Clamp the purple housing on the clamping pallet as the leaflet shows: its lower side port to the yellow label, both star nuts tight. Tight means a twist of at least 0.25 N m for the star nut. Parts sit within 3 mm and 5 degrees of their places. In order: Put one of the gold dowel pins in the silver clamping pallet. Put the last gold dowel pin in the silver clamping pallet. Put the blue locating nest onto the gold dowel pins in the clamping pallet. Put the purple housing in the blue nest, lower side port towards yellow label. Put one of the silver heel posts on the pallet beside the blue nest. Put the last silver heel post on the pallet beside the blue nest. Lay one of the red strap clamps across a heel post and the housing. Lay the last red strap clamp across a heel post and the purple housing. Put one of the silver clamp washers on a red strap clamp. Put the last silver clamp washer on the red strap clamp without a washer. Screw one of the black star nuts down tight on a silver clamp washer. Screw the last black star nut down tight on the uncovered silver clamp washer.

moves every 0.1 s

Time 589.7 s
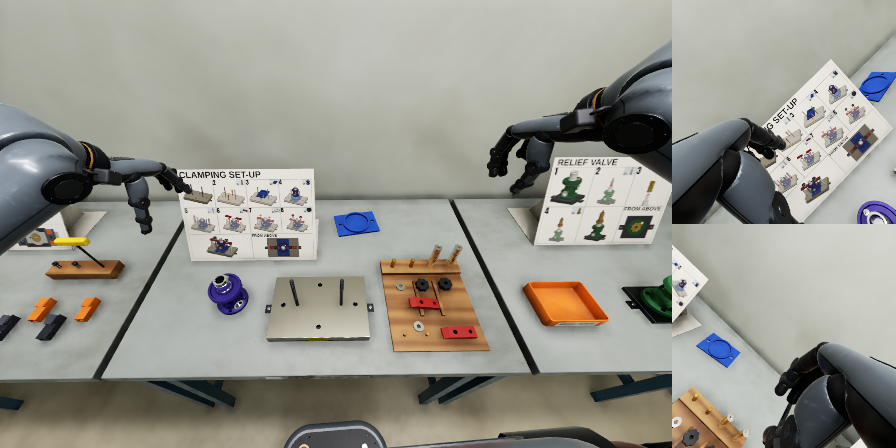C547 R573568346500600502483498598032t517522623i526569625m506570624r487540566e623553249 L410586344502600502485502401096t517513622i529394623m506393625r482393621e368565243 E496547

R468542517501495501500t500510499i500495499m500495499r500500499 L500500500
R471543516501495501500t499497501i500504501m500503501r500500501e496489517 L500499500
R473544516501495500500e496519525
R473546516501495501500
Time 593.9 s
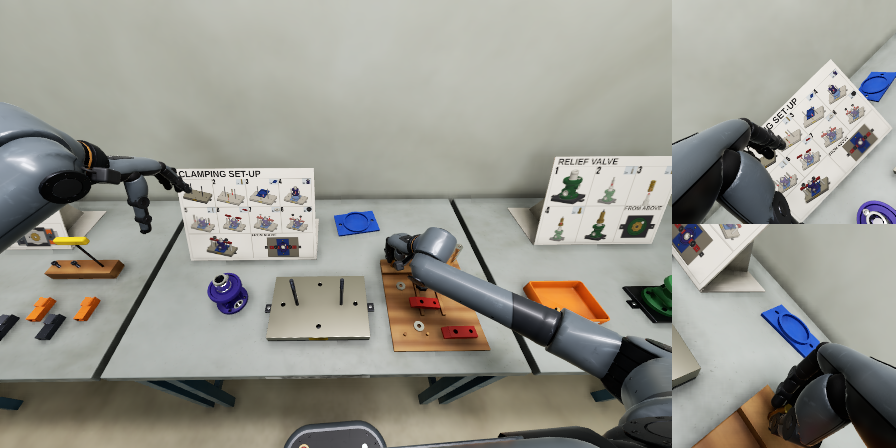C547 R541659364499600503464497593005t517534624i524554625m506557625r487540567e603595268 L410585344502600502485502401096t517513622i529394623m506393625r482393621e368565243 E496547

Rt500502499i500499499m500499499
Rt501507498i500498498m500497498r500500499
R500499500t501512496i500496498m500495497r500500497
R500496500t501513496i500495498m500494497
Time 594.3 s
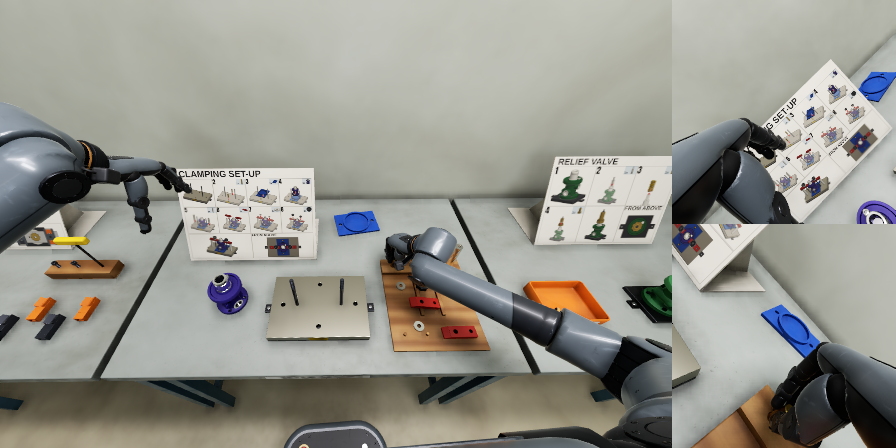C547 R541659364499600503464497593003t517535623i524553624m506556625r487540565e603595268 L410585344502600502485502401096t517513622i529394623m506393625r482393621e368565243 E496547

R500492500i499494498m500493497r500500497
R499489500r500500497
R499487500r500500497
R500485501r500500497e505490504
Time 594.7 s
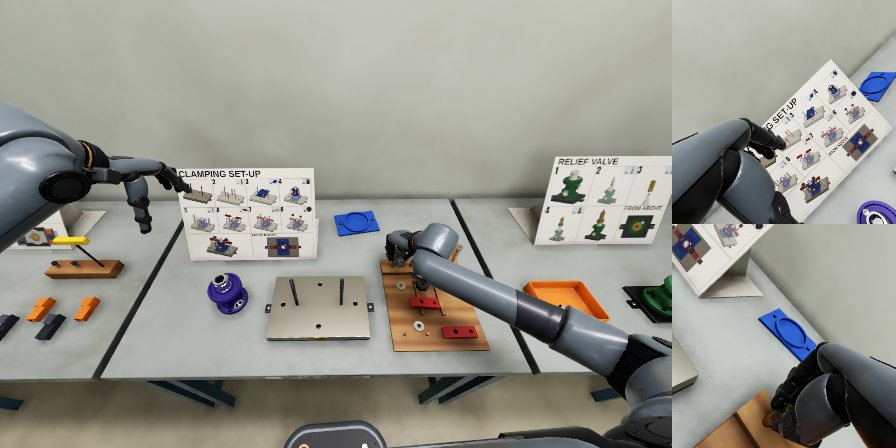C547 R541654364499600503464497593001t517536623i524552624m506556625r487540561e604593268 L410585344502600502485502401096t517513622i529394623m506393625r482393621e368565243 E496547

R500484501
R500486500m500492496r500501497
R500490499
hold
